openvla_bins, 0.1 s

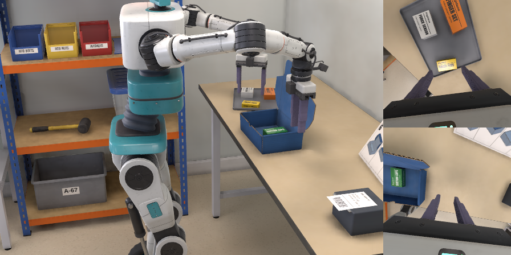R 359 -5 1779, 2 92 40, 25 38 -89, 44. L 260 -161 2319, 2 92 39, 95 11 -30, 92. Base. Camera 857, -2 -92 -40

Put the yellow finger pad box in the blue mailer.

128 128 128 128 128 128 88 128 128 128 128 128 128 177 128 128 128
